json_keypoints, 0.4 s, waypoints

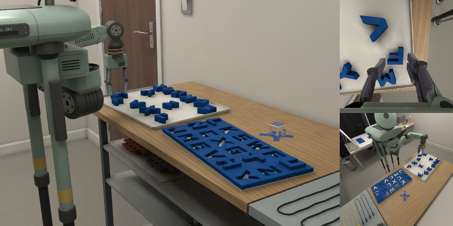R 489 307 67, -1 0 -100, -100 9 1, 53. Base. Camera -225 -1324 517, 49 82 -30, 86 -52 -2
{"arm": {"points": [490.1, 307.2, 187.5, 525.8, 303.9, 67.3, 453.1, 310.9, 67.7]}, "base": [0.0, 0.0, 0.000]}

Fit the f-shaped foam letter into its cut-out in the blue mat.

{"arm": {"points": [489.8, 307.6, 155.9, 526.2, 303.7, 35.9, 453.5, 311.2, 35.9]}}
